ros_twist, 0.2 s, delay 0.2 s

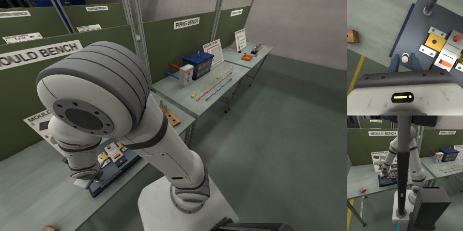R 321 367 113, 26 29 -92, 74 -67 0, 31. Base. Head -29 47. Camera -6 112 714, 60 -33 -73, -48 -88 0

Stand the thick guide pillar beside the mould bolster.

twist: {linear: {x: 0.014, y: -0.106, z: 0.104}, angular: {x: -0.02, y: 0.08, z: -0.19}}
gripper: {position: 0.043}
cmd_vel: {linear: {x: 0.000, y: 0.000}, angular: {z: 0.00}}
head: {pan: 0.00, tilt: 0.00}
